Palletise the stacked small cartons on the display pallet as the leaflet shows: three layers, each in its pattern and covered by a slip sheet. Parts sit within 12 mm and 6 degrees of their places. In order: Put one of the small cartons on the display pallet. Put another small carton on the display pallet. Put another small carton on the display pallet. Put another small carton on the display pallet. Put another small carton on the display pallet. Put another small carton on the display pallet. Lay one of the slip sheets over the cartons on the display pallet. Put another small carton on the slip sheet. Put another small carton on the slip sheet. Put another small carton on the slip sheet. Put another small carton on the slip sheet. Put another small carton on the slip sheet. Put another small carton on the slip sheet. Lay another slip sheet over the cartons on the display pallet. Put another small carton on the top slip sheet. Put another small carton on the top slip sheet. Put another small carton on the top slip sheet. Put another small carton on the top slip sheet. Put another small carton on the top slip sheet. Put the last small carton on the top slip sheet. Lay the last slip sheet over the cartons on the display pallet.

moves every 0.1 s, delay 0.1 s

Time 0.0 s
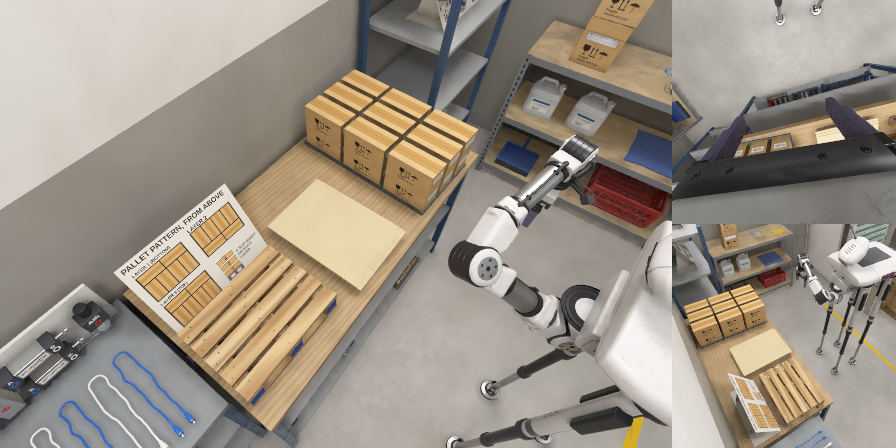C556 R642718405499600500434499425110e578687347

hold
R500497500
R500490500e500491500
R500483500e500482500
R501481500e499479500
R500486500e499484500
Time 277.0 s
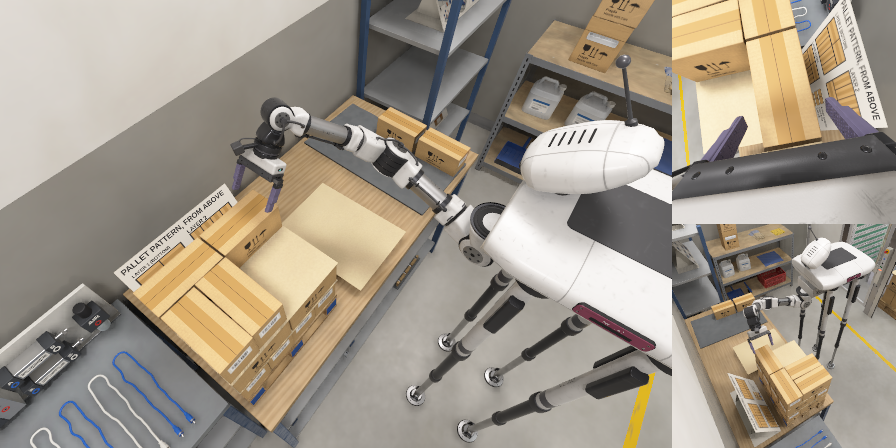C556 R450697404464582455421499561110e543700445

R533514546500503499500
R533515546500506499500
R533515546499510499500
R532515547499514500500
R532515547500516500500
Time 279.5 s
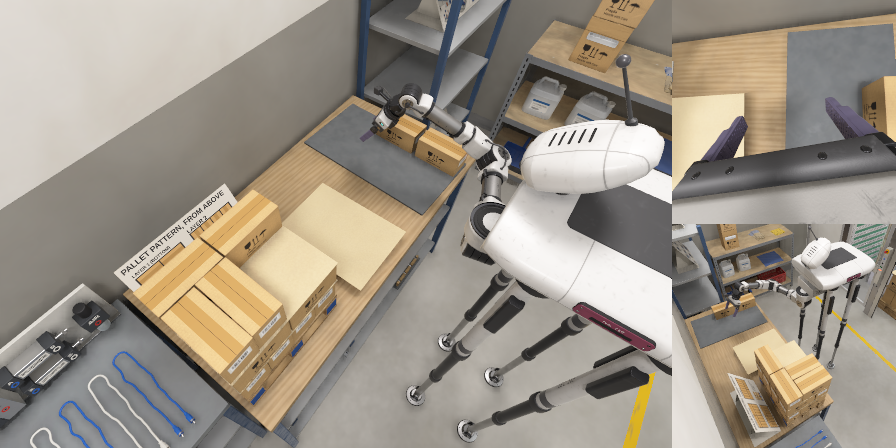C556 R536744524451582530552500585110e638736471

R534520544500513500500
R534519544500509500500e507511496
R534520544500505500500
R534519544
R533519543501501499500
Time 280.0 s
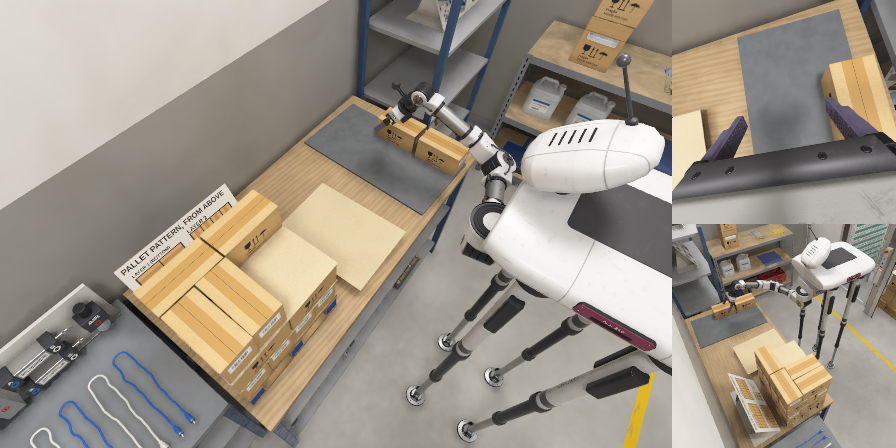C556 R552753544455582536564501577110e641740469

R533519543
R532519542
R531518540500500500500
R527516536
R521513528
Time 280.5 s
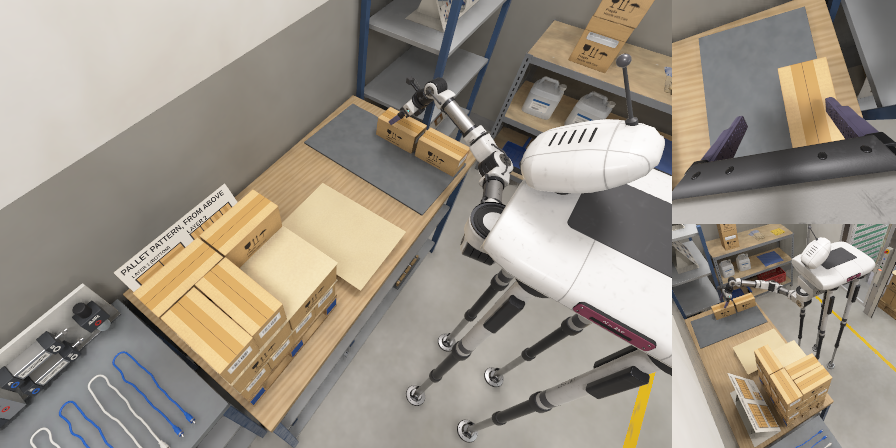C556 R569763566456582536564501577110e640741470

R514510519
R507505510
hold
R501500501
hold
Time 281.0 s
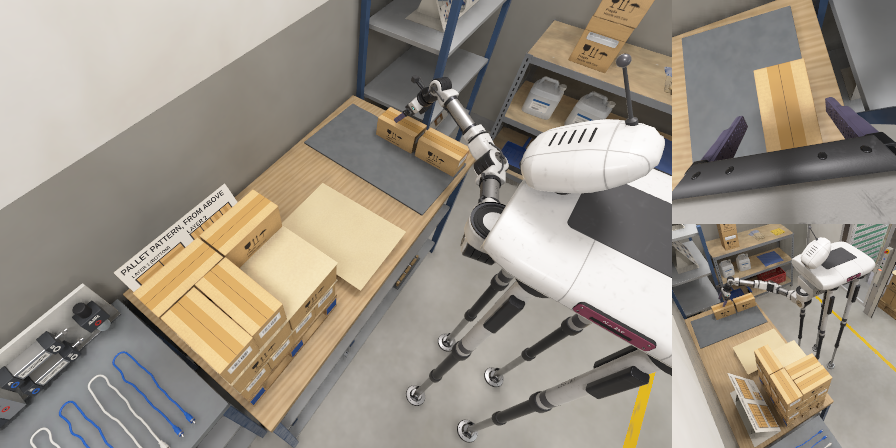C556 R574767573456582537564500577110e636741471

R500502500
R500510500
R500519500
R500524500
R500523500
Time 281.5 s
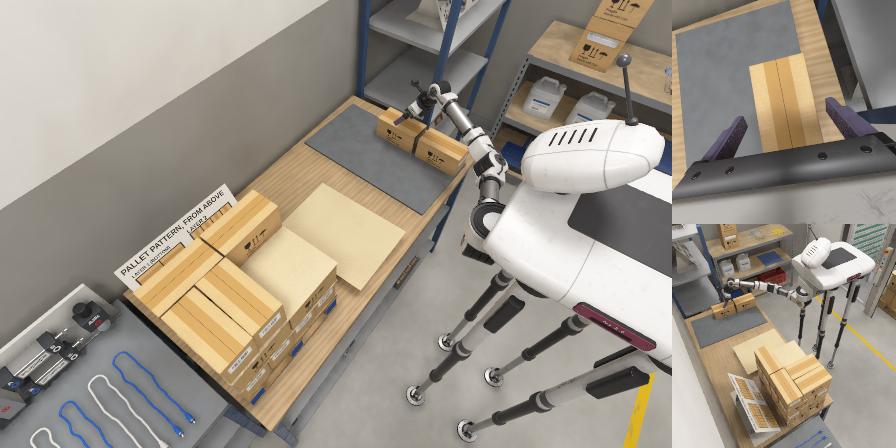C556 R575772573456582537564500577110e636743471

R500519499
R500514500
R499509500
hold
hold
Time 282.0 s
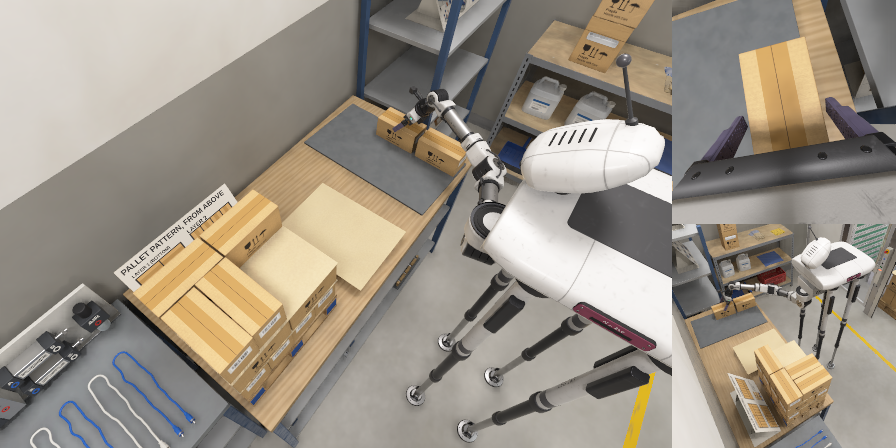C556 R574780573456582537564500577110e636747470

R500499500500500500481
hold
hold
hold
hold
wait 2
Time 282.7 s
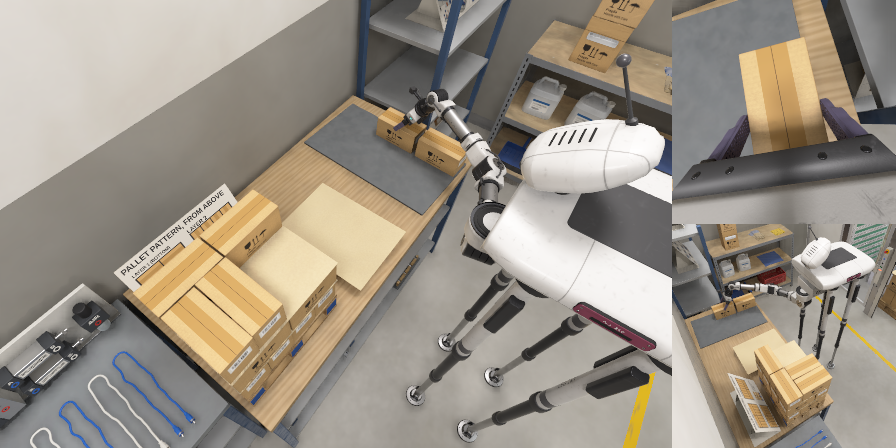C556 R574780573456582537564500577095e636747470

hold
R499490498500500500495
R497480495
R488472486
R479472475
R473473465e511500496
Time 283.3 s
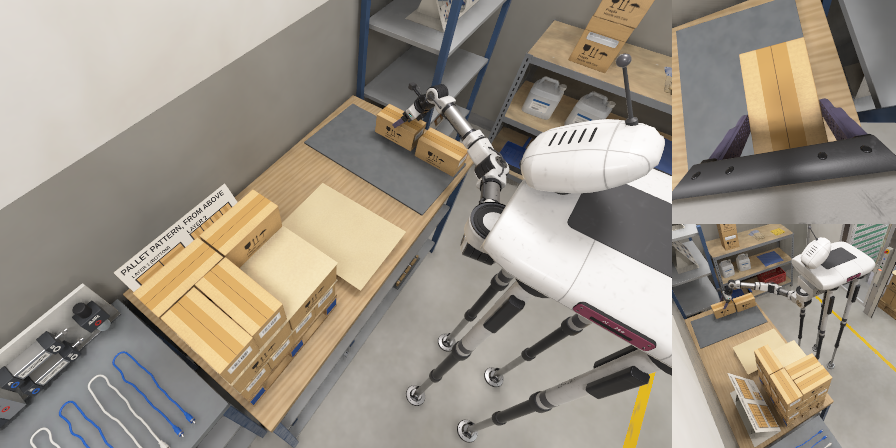C556 R570770567456582537564500577095e639744470

R471473460
R469474457
R469474457
R469475456
R470476455500499500500
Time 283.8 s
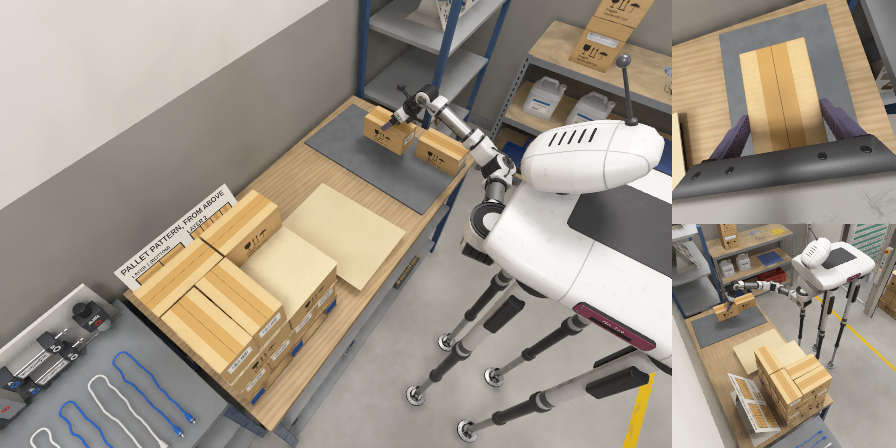C556 R554757546456582537564500577095e643742469

R471477453500498501500
R472477452
R474477452
R475477451500498500500
R476477450
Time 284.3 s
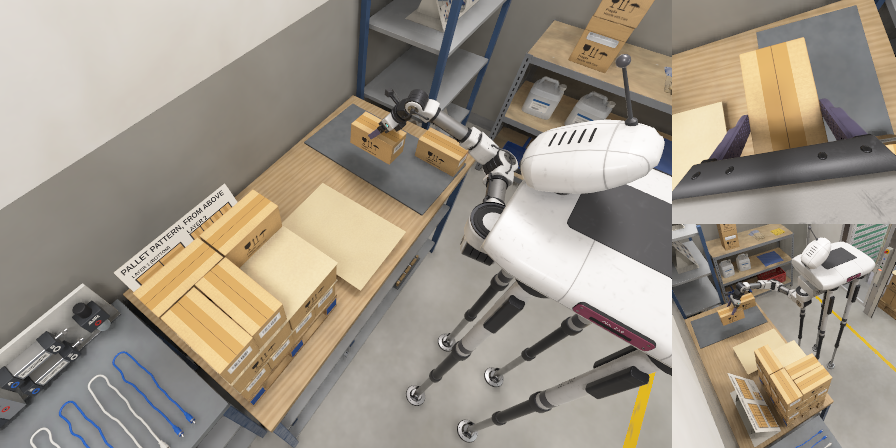C556 R541747524455582536563500578095e642738469

R477478449e490489505
R480479449
R481480448499499501500
R482480448
R483480447
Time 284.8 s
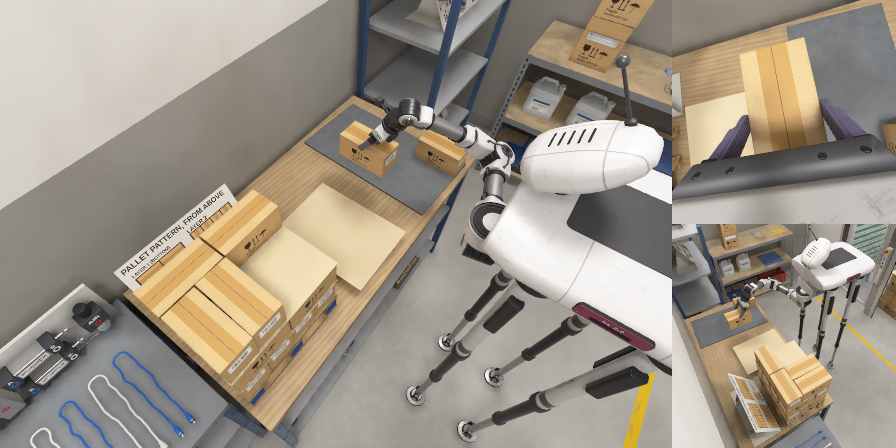C556 R530735494454582535561500579095e636730472

R484480447
R485480446
R486481446
R487481446
R487481446
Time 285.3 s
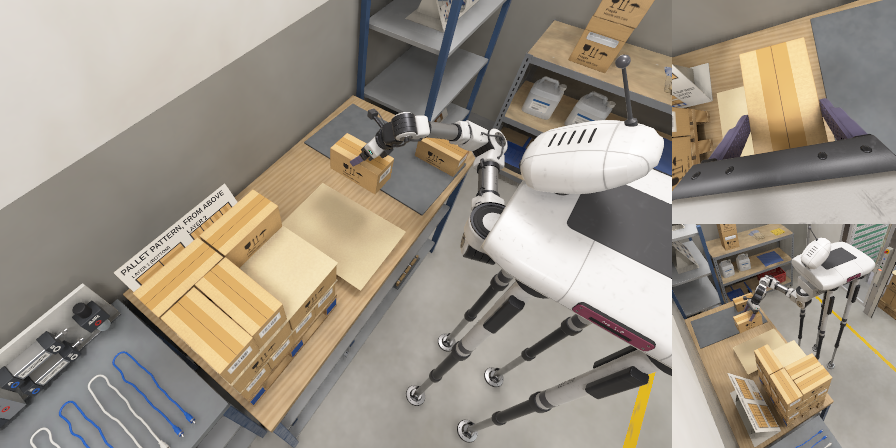C556 R522726466455582535561500579095e625717474

R486480446
R486480446e473456493
R486481446e473452488
R486481446
R484481446e456470488
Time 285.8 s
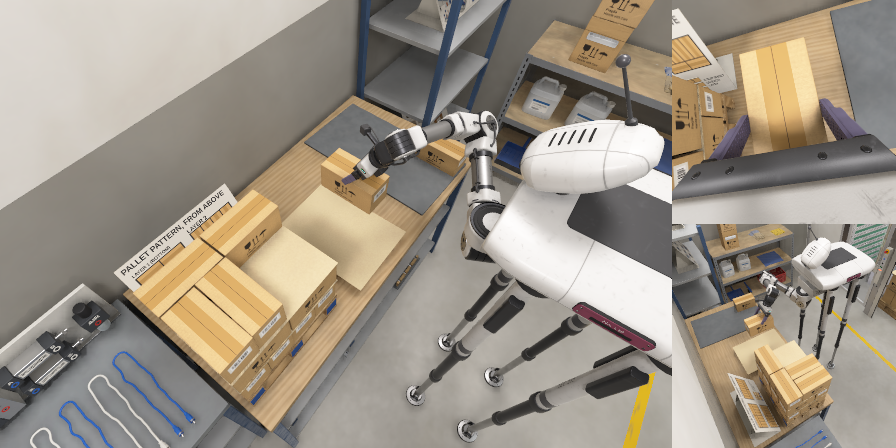C556 R516717441455582535561500579095e613700472

R482480448e452473486
R481480448e454470480
R480481448
R477482449e454474472
R474483450e446486472
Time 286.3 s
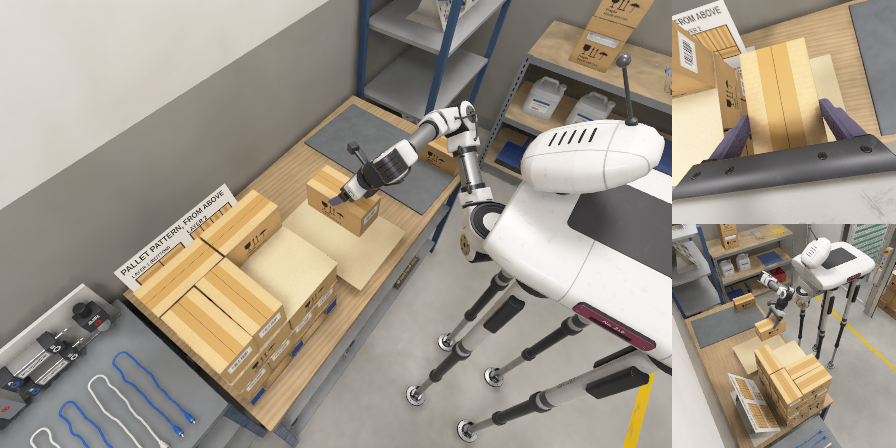C556 R504706411455582535561500579095e584681460

R473485451e444492470
R471487451e444496467
R469488452501500501500e447497463
R467491453e455494459
R465493454e461494457
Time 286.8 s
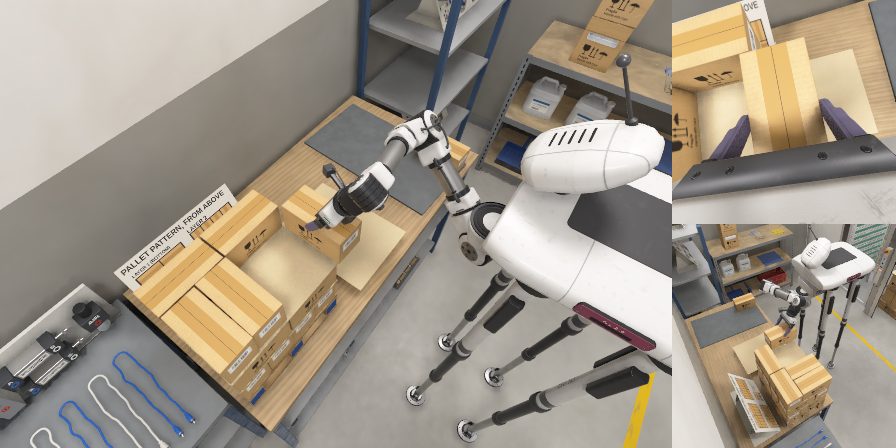C556 R490700389455582535561499579095e561678446

R463494455e463499456
R463495456e465502455
R464497460e470503456
R467498465e476503460
R473499473
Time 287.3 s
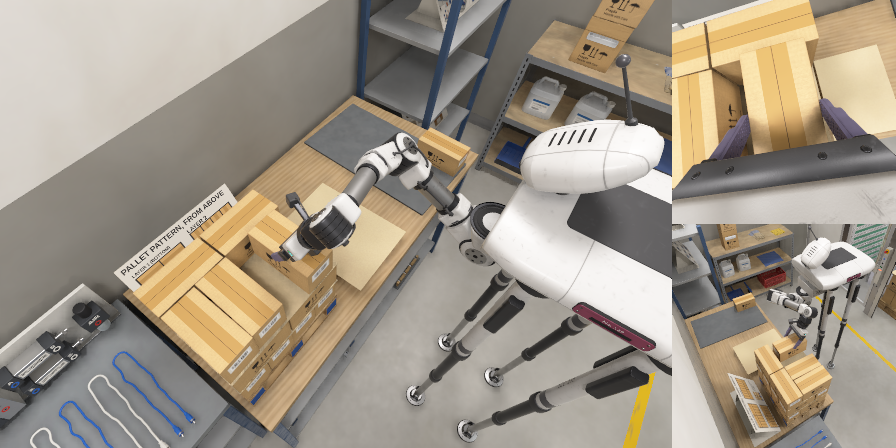C556 R471698366455582535562499579095e542677422

R480500481
R489500491
hold
hold
hold
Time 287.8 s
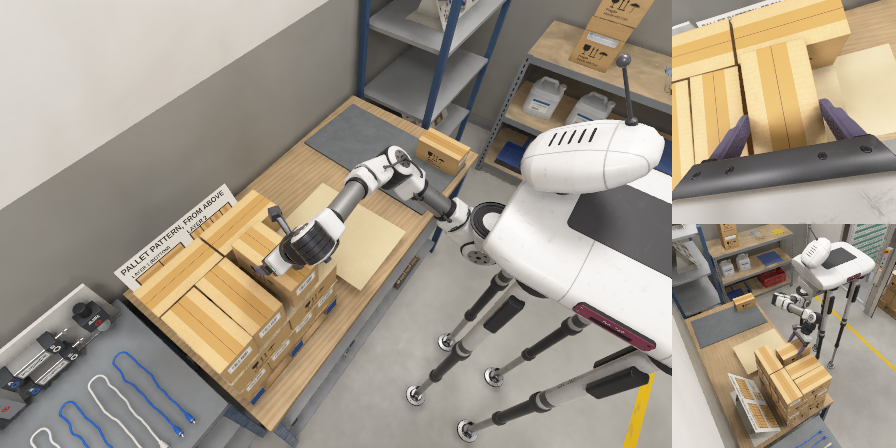C556 R464698359455582535561500579095e536678411

R497507499
R493514499
R493519500
R496519501
R499515501
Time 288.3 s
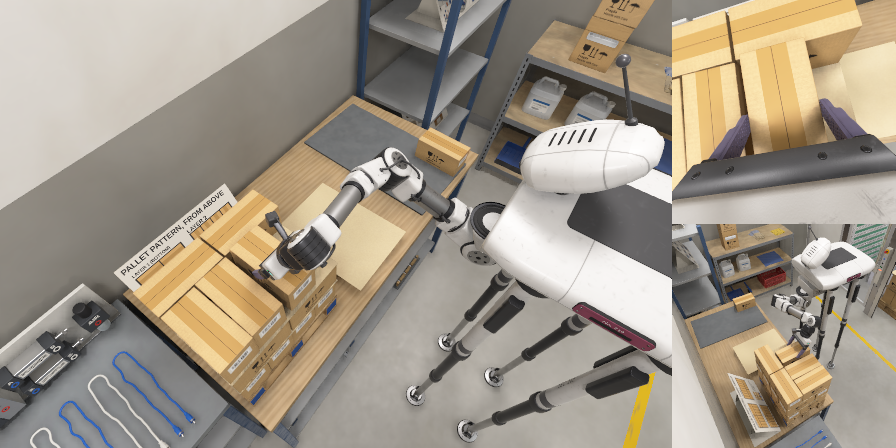C556 R462705359455582535561500579095e534681413

R500509501500500500514
R501504500500499500505
hold
R500503500500500500500
R500500500499500501500
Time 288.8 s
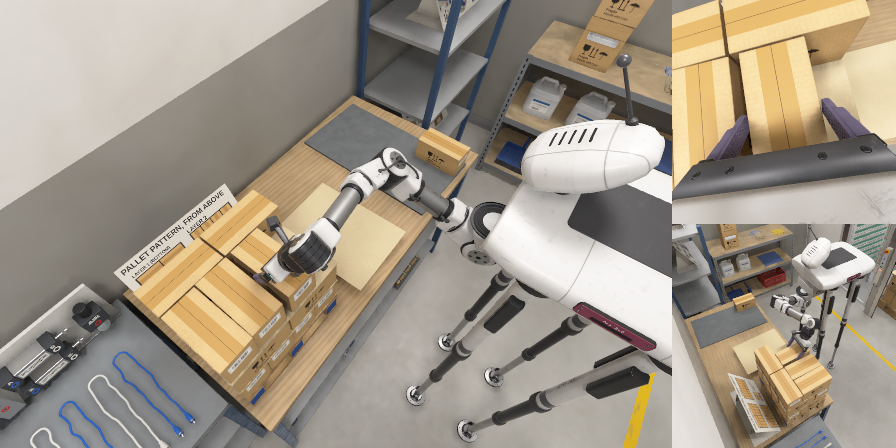C556 R462707359455582535561500579100e534682414

R500496500495500504500
R500492500490500507500
R500490501488500509500e502511521
R500490500488500509500e498518520
R497494496492500506500e495514508
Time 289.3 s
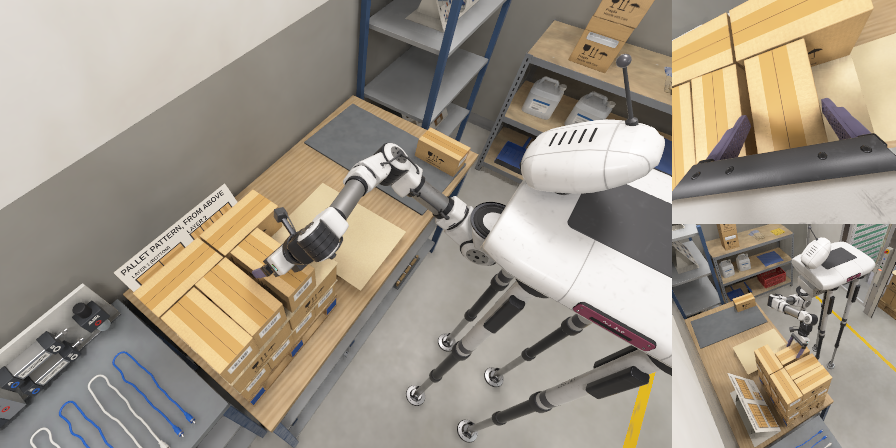C556 R462704359445580522560520578100e535686421

R494498493
R494500491
R496500494
hold
hold
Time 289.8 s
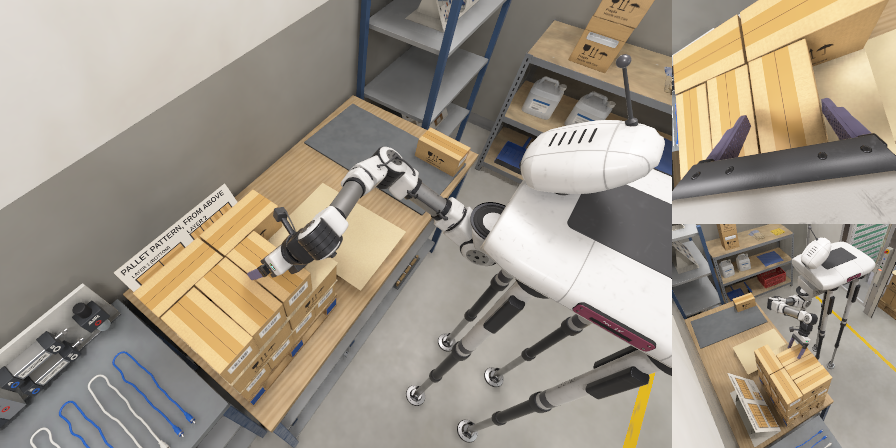C556 R460703357443580520559523577100e533687420

hold
R500495500
R501489502
R505484505
R509485511
R518493523
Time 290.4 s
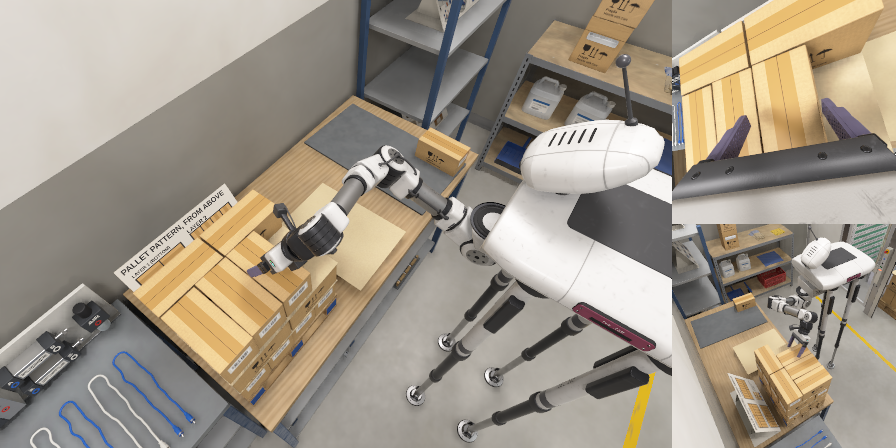C556 R461699358443580520559523577100e534685420

R528502534500500500510
R534508541
R536510543500500499500e525513546
R537512544e527516545
R537513544e530518544
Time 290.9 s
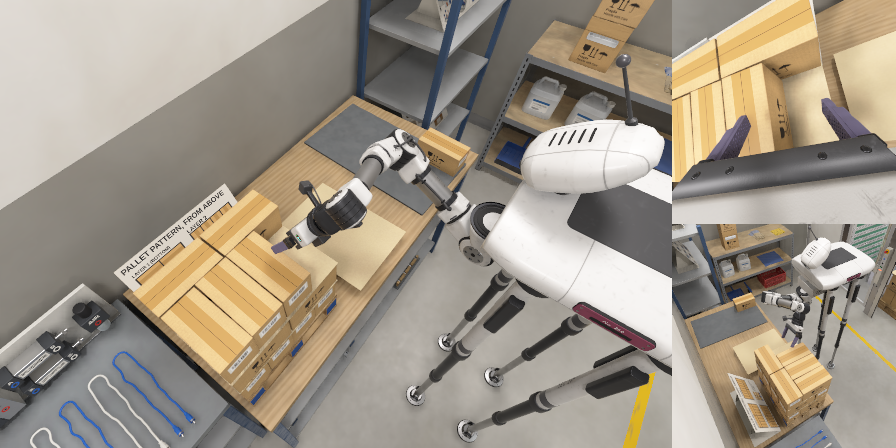C556 R477700376443579520559523577109e548689442

R537514545e535516542
R537514545e546508540
R537514544501501498500e549507537
R537514544e553507533
R537515544502500498500e557509530
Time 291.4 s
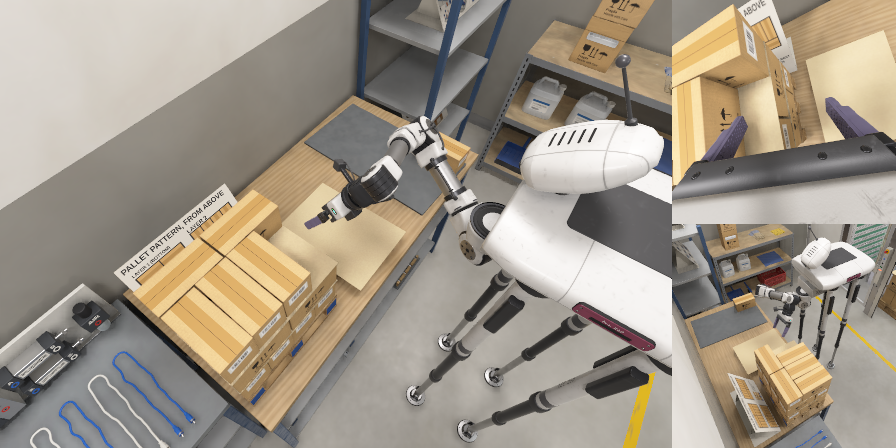C556 R494707397443580521559522577110e566694459

R537516545502500498500e558514527
R537516544502500498500e562513521
R536516544501501498500e564515517
R536517544502501498500e569514511
R536518543502501498500e565520507
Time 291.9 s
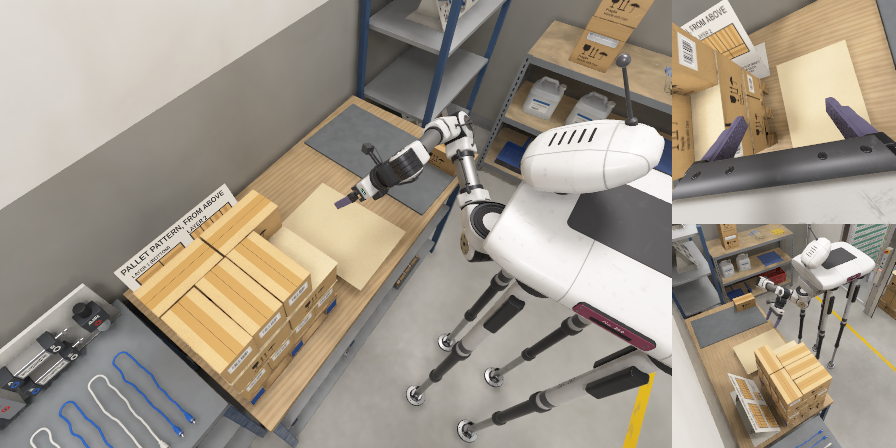C556 R515716422446580524561518578110e605702473

R537518543502500498500e558531504
R536518543501500498500
R536520544502501498500
R535520543502501498500
R535520543502501498500
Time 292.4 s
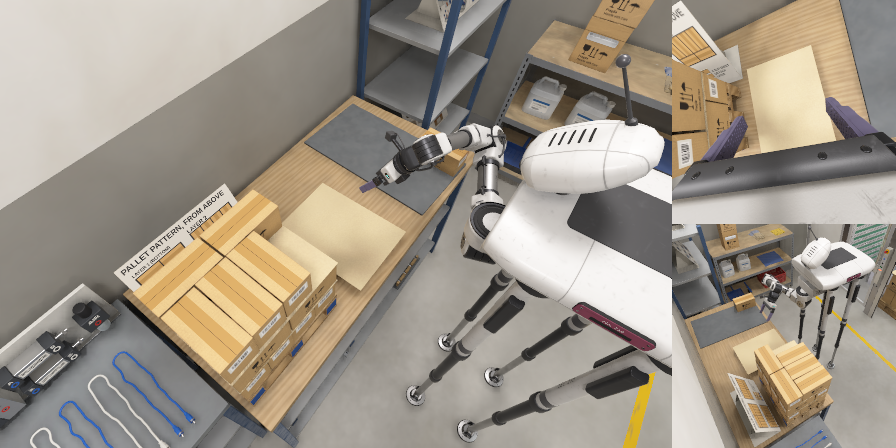C556 R533724442448581527561514578110e629718474

R536520543502501498500e554530480
R536521543502501498500e552527475
R536520543502500498500e544530474
R535520543502500498500
R535521543502501498500
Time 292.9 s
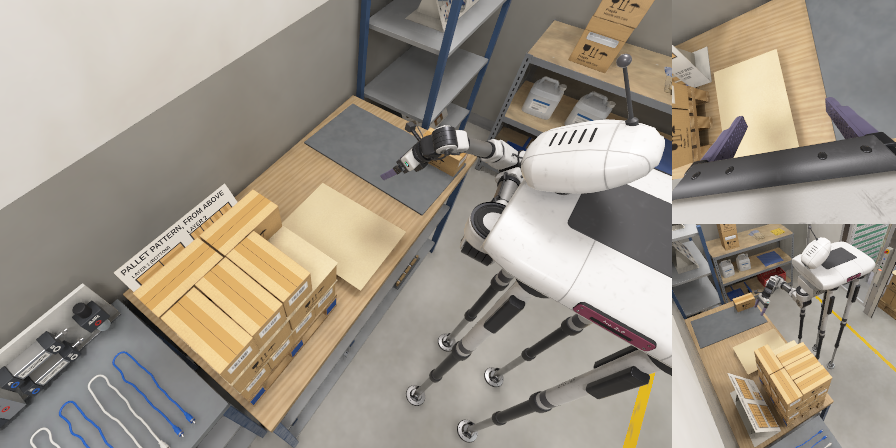C556 R553736466450582530562509578110e658740460

R535520543502501498500
R535519543502501498500
R535519543502501498500
R536519543
R536518544502501498500
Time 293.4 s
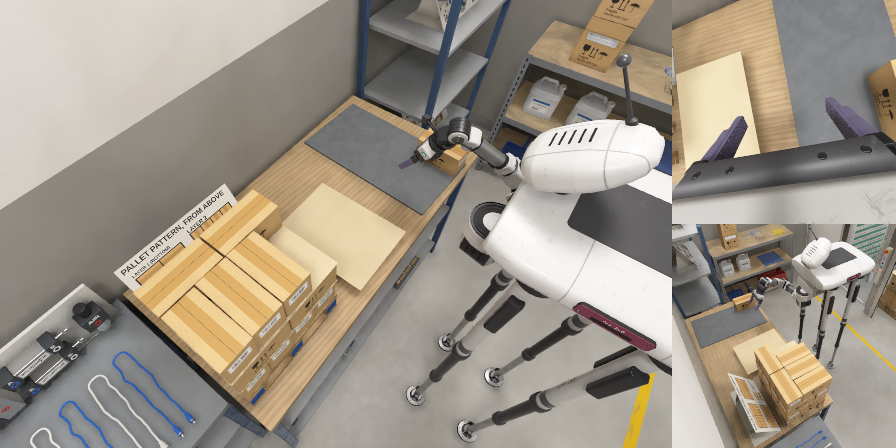C556 R571746489453582533563505577110e669753448

R536518544
R536518543502501498500
R536518543502500499500
R536517543502500499500
R536517542502501499500
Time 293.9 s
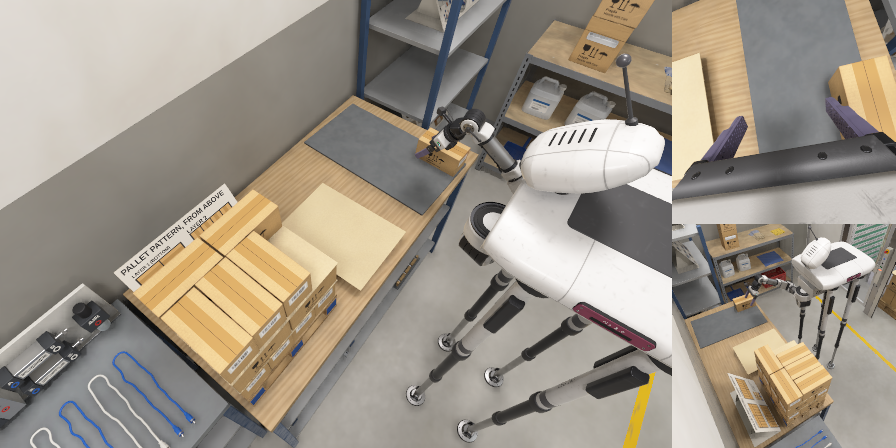C556 R588754509455582535563502577110e672758442

R536518542501501499500e499505499
R537518541e498503501
R535516538e497501503
R531514534
R524511527
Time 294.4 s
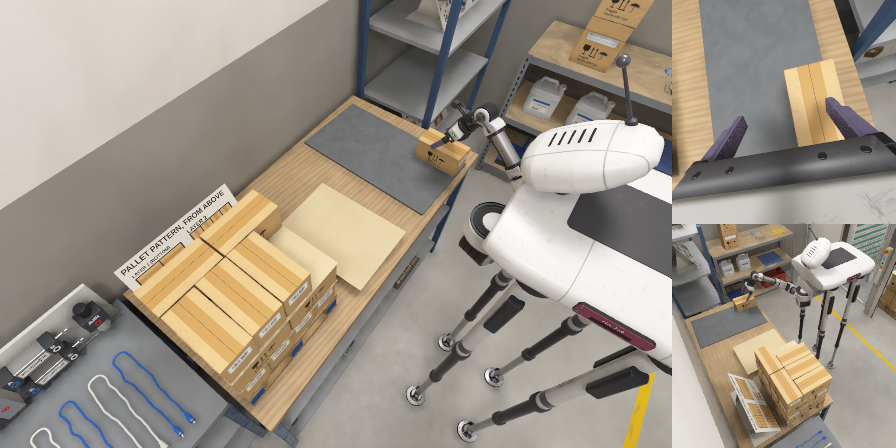C556 R608763531455582536564501577110e672760441

R517507520
R510503510
hold
R500500500
hold
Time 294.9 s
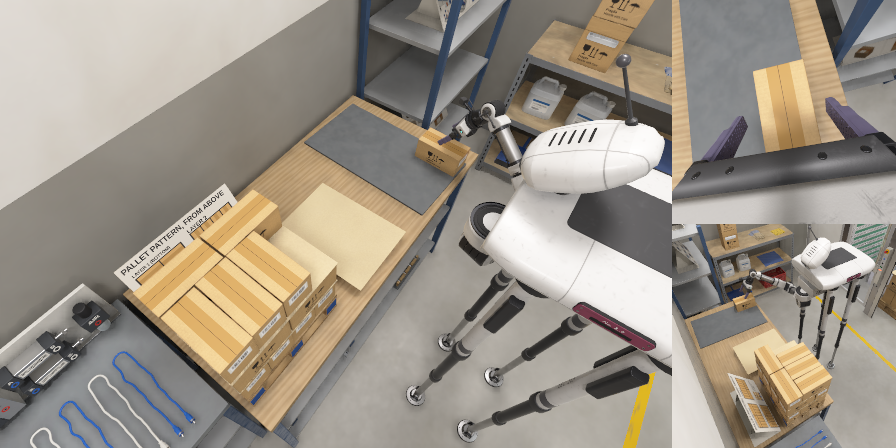C556 R616767539455582537564500577110e671759442

hold
hold
R500509499
R500519498
R500525499
R500524500
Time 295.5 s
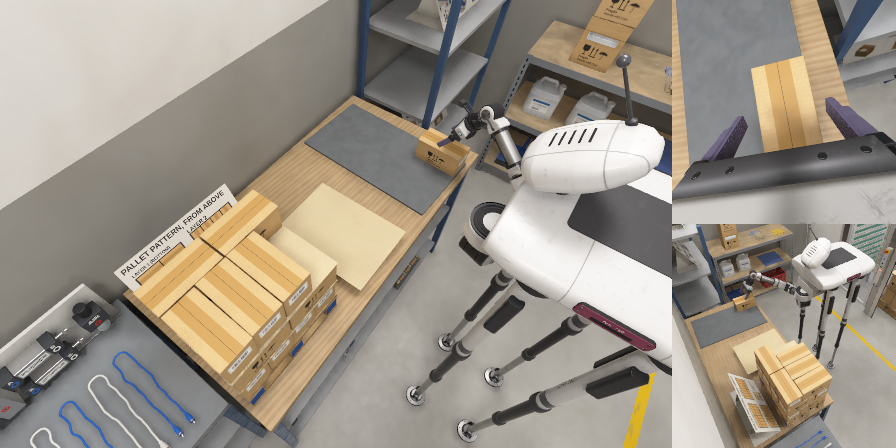C556 R615770539456582537564500577110e671761441

R500520500
R500515499
R500508499
hold
hold
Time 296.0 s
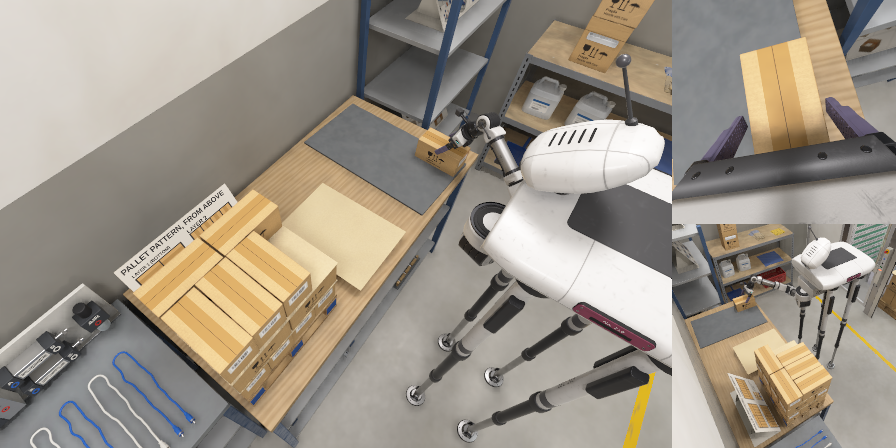C556 R615780539456582537564500577110e670766439

R500500500500500499481
hold
R500500500500500500500
hold
hold
hold
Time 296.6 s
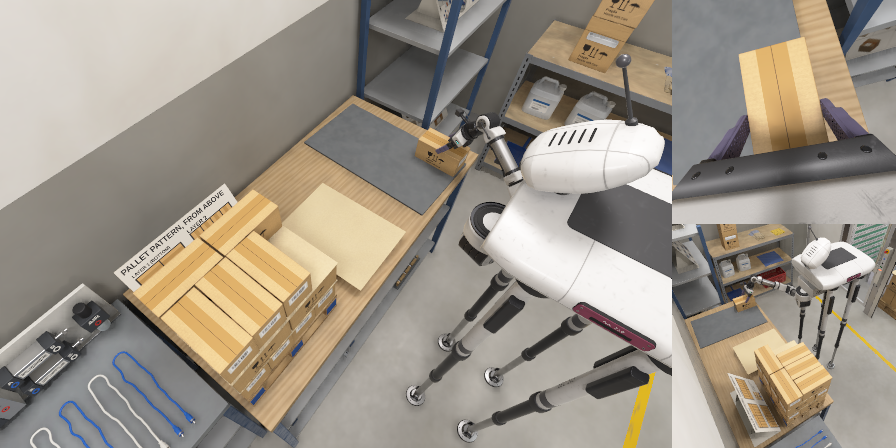C556 R615779539456582537564500577096e670766439

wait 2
R499491499500500500505
R496481495
R487474485
R477474473
R470475464
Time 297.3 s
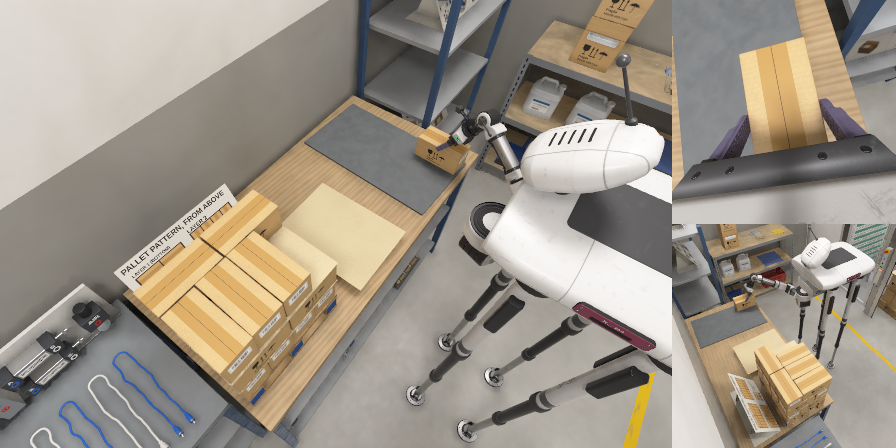C556 R612772534456582537564500577095e672764439

R467476460
R465476458
R464476457500499501500
R464476457
R464477458e496494509
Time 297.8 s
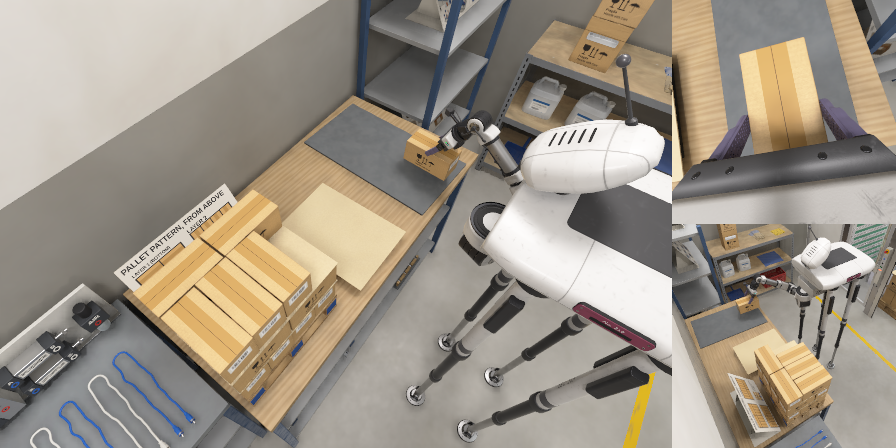C556 R594760513456582537564499577095e673761438

R464477458
R464477457
R464477457500499500500
R464478457
R463478458500498501500
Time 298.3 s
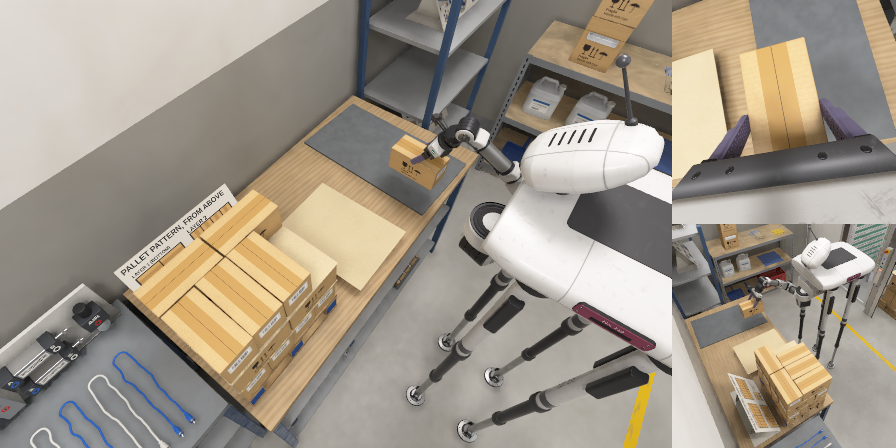C556 R578750494456582537564499577095e670756445

R463478458
R463478458
R464478457
R463478457
R463478458
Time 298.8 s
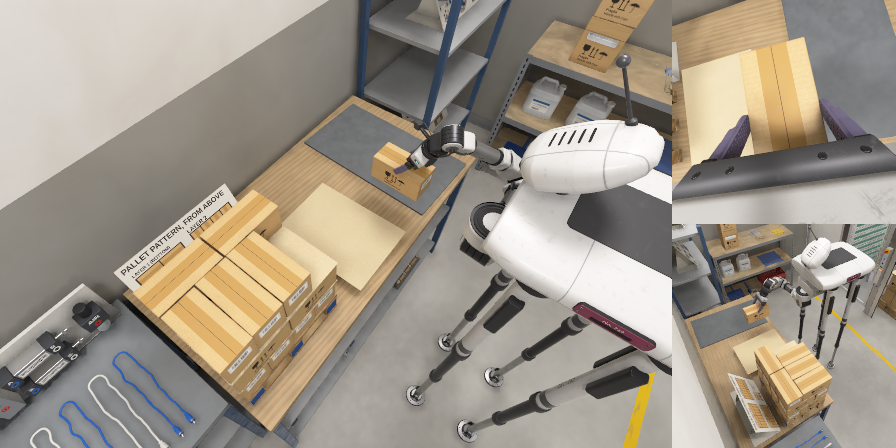C556 R559739472455582536563499578095e660740459

R463479458500499500500
R464479458
R464478457
R464478457500499501500
R464478457
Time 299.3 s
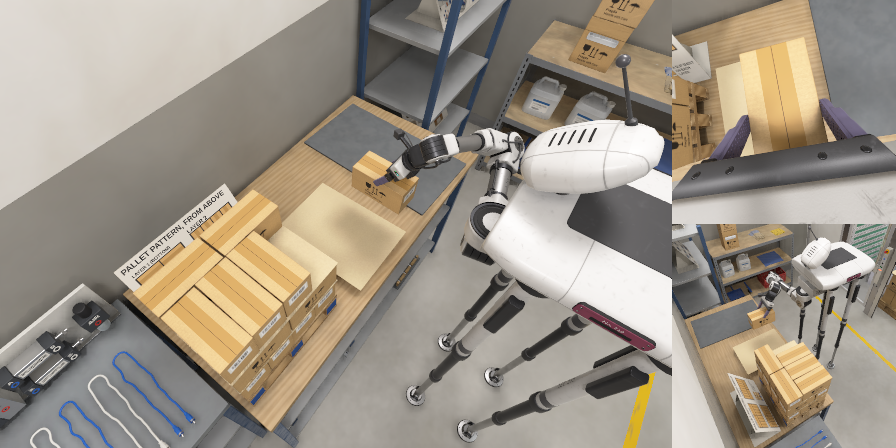C556 R540728450456582536562499578095e637716470

R465478457
R466478456
R466478456e446459488
R466478457e447463483
R466478457e448466479
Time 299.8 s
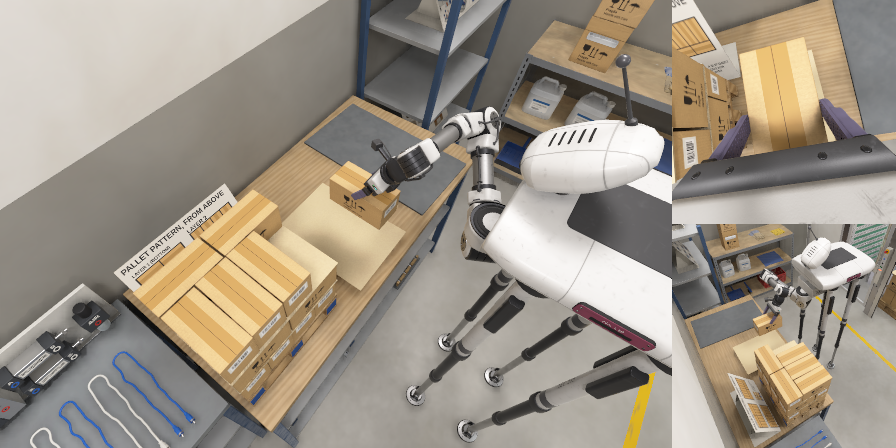C556 R521717427455582536562499579095e609692469

R466479456e442477479
R465479456e440483476
R464481456e439490474
R464482456e444490469
R464484456e444497467
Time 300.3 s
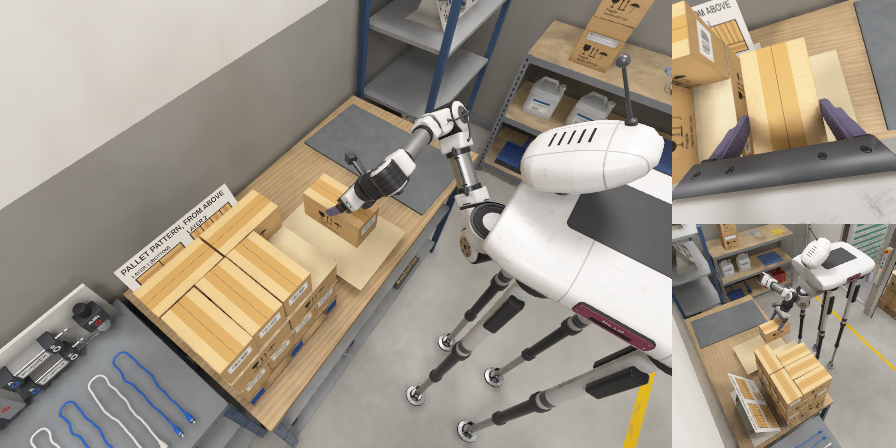C556 R501705402455582535562500579095e572679453

R464485457e451495464
R465488460e459494463
R467490464e466495465
R474493472e473500471
R481495480e481501479
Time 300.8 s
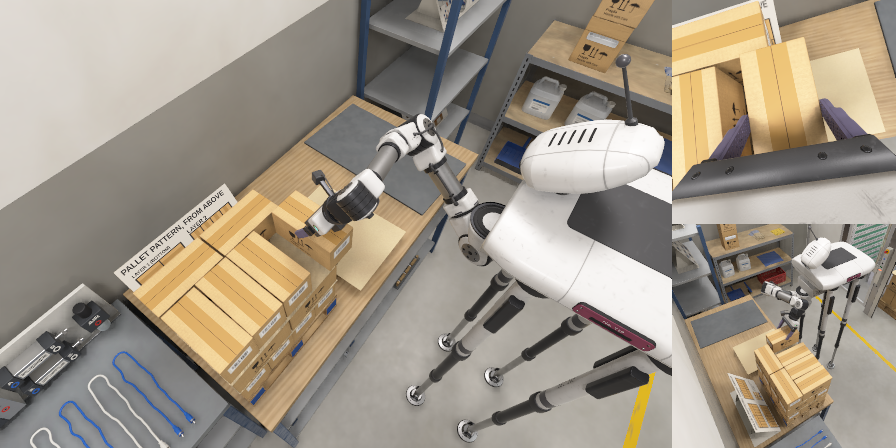C556 R485699383455582535562500579095e554677438

R490497490
hold
hold
hold
R497507501
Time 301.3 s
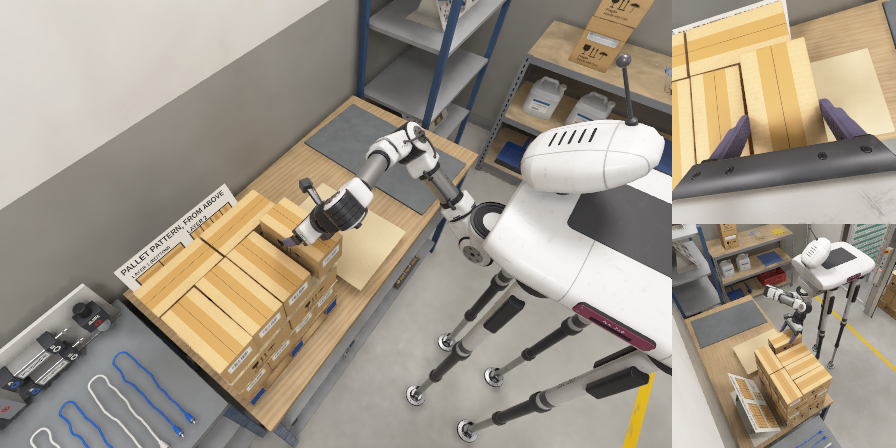C556 R479698378455582535561500579095e549677432

R495514502
R495519502
R496518502
R498514501500499500500
R500509501500499500514
